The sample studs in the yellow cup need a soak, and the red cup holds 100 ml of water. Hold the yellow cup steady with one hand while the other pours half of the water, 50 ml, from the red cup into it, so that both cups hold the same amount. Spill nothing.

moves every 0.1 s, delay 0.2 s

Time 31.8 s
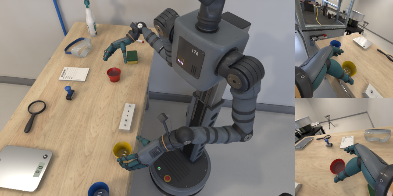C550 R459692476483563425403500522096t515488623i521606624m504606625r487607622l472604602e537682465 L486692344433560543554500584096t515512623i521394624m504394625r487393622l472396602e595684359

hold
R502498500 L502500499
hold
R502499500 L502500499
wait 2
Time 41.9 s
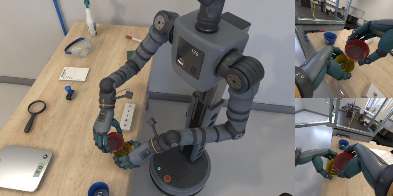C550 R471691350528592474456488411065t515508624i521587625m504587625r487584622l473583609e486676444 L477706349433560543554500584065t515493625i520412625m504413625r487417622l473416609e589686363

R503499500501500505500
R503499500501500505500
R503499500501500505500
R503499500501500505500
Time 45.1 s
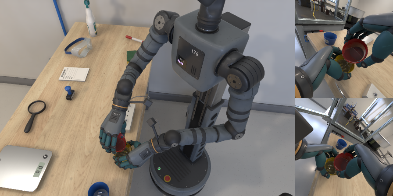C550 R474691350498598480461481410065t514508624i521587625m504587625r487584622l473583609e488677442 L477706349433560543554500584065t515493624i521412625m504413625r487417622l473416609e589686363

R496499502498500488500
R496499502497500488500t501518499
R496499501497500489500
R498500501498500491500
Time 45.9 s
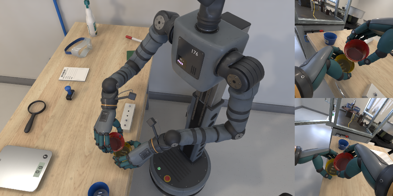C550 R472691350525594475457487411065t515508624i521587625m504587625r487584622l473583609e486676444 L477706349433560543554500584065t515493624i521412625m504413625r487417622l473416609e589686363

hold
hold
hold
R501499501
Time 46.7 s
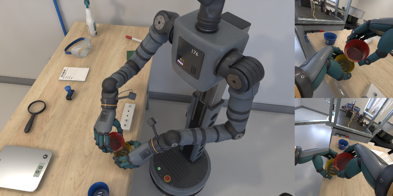C550 R472691350525593474457487411065t515508624i521587625m504587625r487584622l473583609e486676444 L477706349433560543554500584065t515493624i521412625m504413625r487417622l473416609e589686363

R494500502497500485500
R489497503496500483500
R485493506496501484500
R480491517497504489500
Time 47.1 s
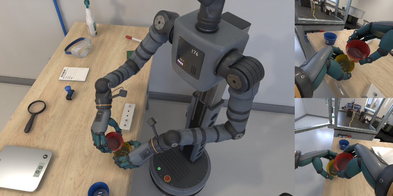C550 R470691351541586471455492411065t515508624i521587625m504587625r487584622l473583609e485675444 L477706349433560543554500584065t515493624i521412625m504413625r487417622l473416609e589686363

R478491530498508494500
R483494542498511497500
R489497548498513499500
R493499549498515499500e523504543
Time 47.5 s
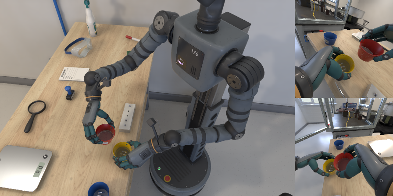C550 R461687360550578463446495416065t515508624i521587625m504587625r487584622l473583609e483674449 L477706349433560543554500584065t515493624i521412625m504413625r487417622l473416609e589686363

R495500548498517498500e529503541
R497501547498518498500e533501539
R499502546498518498500
R500503544498517498500
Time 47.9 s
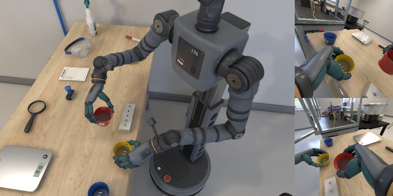C550 R457686382541575449427493432065t515508624i521587625m504587625r487584622l473583609e493675469 L477706350433560543554500584065t515493624i521412625m504413625r487417622l473416609e589686363

R500503543498517498500t502519499m500495500
R501503542498518497500
R502504542498518497500
R502505542498518498500
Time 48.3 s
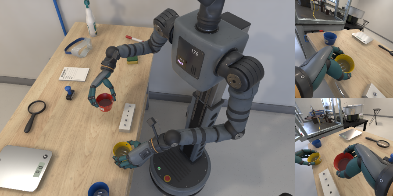C550 R456687401528572436411494454065t515508624i521587625m504587625r487584622l473583609e511674483 L477706350433560543554500584065t515493624i521412625m504413625r487417622l473416609e589686363

R502505543498518498500
R502506544498518498500
R502507545498518498500e541493496
R503508546498518498500
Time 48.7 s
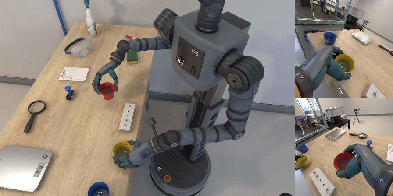C550 R456689420511569428402496481065t516508624i521587625m504587625r487584622l473583609e531671488 L477706350433560543554500584065t515493624i521412625m504413625r487417622l473416609e589686363

R503509547498517498500
R503511546498515498500t500518499r501497499
R504512545498513499500
R504513541499510499500
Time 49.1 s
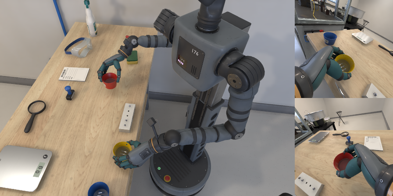C550 R456693441493566426400499508065t516508624i521587625m504587625r487584622l473583609e548667486 L477706350433560543554500584065t515493624i521412625m504413625r487417622l473416609e589686363

R503514536499508499500
R502514529
R502515522
R501515515
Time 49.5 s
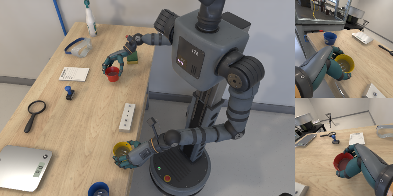C550 R457699458483565426402500522065t516508624i521587625m504587625r488583621l473583609e554664485 L477706350433560543554500584065t515493624i521412625m504413625r487417622l473416609e589686363

R501513509
R501509504
R502506501
R502503500
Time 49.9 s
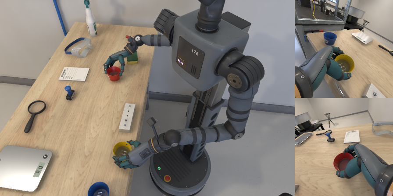C550 R457705464483565426402500522065t516508624i521587625m504587625r488583621l473583609e553665484 L477706350433560543554500584065t515493624i521412625m504413625r487417622l473416609e589686363

hold
hold
Rt499518499r500497500
hold
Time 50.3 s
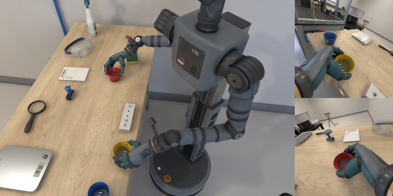C550 R457706465484565426402500522065t516508624i521587625m504587625r488583621l473583609e553666484 L477706350433560543554500584065t515493624i521412625m504413625r487417622l473416609e589686363

R501500499
hold
hold
R501500499t500515499i500492500m500496499r500498500 Lt499485499i500509500m501504500
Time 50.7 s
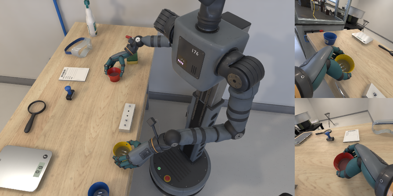C550 R457706465483565426402500522065t515508624i521587625m504587625r488584621l473583609e553666484 L477706350433560543554500584065t515493624i521412625m504413625r487417622l473416609e589686363

Rt500506500i500497500m500498500r500499500 Lt500494500i500503500m500502500r500501500
Rt500499500i500501500m500501500r500501500 Lt500501500i500499500m500499500r500499500
Rt500499500i500501500m500501500r500501500l500502500 Lt500501500l500498500
Rt500498500i500502500m500502500r500502500l500503500 Lt500501500i500498500m500498500r500498500
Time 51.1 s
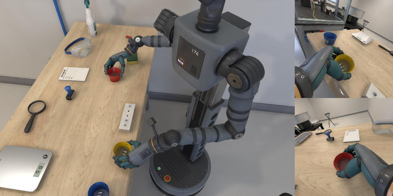C550 R457706465483565426402500522066t515507624i521587625m504588625r488584621l473583609e553666484 L477706350433560543554500584067t515493624i521411625m504413625r487417622l473416609e589686363

Rt500498500i500502500m500503500r500503500l500503500 Lt500502500i500498500m500497500r500497500l501499500
Rt500494500i500505500m500505500r500506500l500506500 Lt500506500i500495500m500495500r500493500l501497500
Rt500490500i500509500m500510500r500512500l500510497 Lt500511500i500490500m500490500r500487500l500490497
Rt500489500i500509501m500511500r500514500l500511496 Lt500511500i500490500m500490500r500488500l499488496
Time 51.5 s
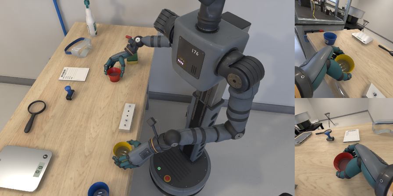C550 R457706464484565426402500522071t515504624i521590625m504590625r488587621l472587609e553666484 L477706350433560543554500584071t515496624i521409625m504410625r487414622l473414609e589686363

Rm500507500r500509500l500509496 Li500494500r500490500l499489495
Ri500503500r500505500l500504498
Lr500497500
R501499500
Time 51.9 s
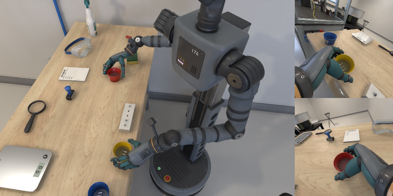C550 R457706464484565426402500522093t515493624i521600626m504601625r488600622l472599605e553666484 L477706350433560543554500584094t515508624i521398625m504400626r487400622l472401605e589686363

R502496502 L503496498l500499500
R503491505 L506491496
R504483510 L512484494
R505476516 L516477491
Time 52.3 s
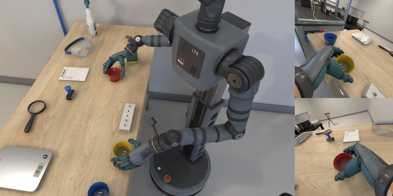C550 R457705465484565426402500522092t515492624i521598627m504601625r488601622l472599605e553666484 L478705349433560543554500584094t515508624i521399625m504399625r487399622l472399604e589686362

R505469520 L520472488
R506466522 L522468486
R506466521 L521467486
R506468520e500495504 L520469487
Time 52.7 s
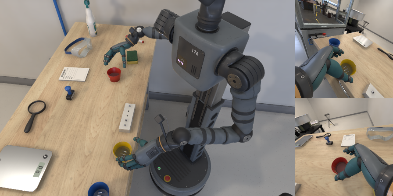C550 R459694473483565426402500522092t515492624i521598627m504601625r488601622l472599605e554661488 L485694345433560543554500584094t515508624i521399625m504399625r487399622l472399604e594684358

R504476515e498503499 L515477490
R503485510e497503499 L510486494
R501493505 L504493497
R501498501
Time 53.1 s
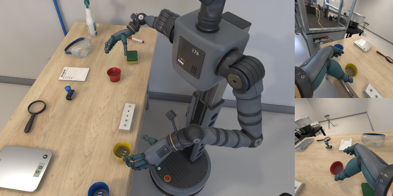C550 R461682481483565426402500522092t515492624i521598627m504601625r488601622l472599605e555658491 L493682340433560543554500584094t515508624i521399625m504399625r487399622l472399604e599681351

L501500499
hold
hold
hold
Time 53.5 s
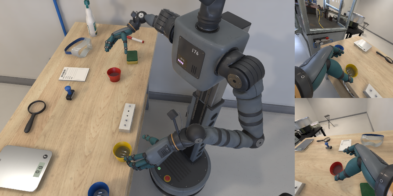C550 R461681482484565426402500522092t515492624i521598627m504601625r488601622l472599605e554658491 L493681339433560543554500584094t515508624i521399625m504399625r487399622l472399604e600680350

hold
hold
hold
hold
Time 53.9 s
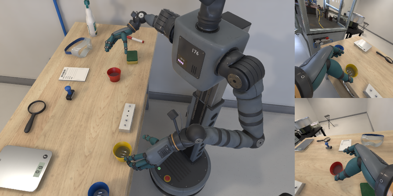C550 R461681482484565426402500522092t515492624i521598627m504601625r488601622l472599605e554658491 L493681339433560543554500584094t515508624i521399625m504399625r487399622l472399604e600680350

hold
hold
hold
hold
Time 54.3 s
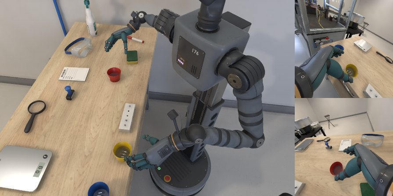C550 R461681482484565426402500522092t515492624i521598627m504601625r488601622l472599605e554658491 L493681339433560543554500584094t515508624i521399625m504399625r487399622l472399604e600680350

hold
hold
hold
hold
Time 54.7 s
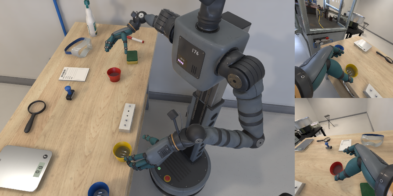C550 R461681482484565426402500522092t515492624i521598627m504601625r488601622l472599605e554658491 L493681339433560543554500584094t515508624i521399625m504399625r487399622l472399604e600680350

done
